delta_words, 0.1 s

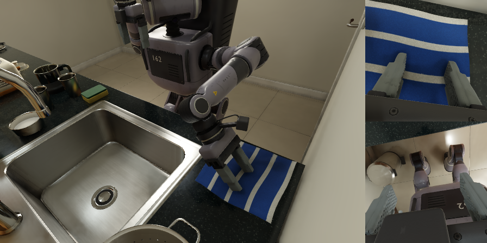R -194 243 770, 0 100 0, -80 0 61, 94. L 107 448 311, 50 76 -41, -62 -1 -79, 56. Camera 1378, -6 64 77, 100 9 0

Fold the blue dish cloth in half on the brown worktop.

R near 1 L left 3 up 10 near 1 tipaway 0 open 1
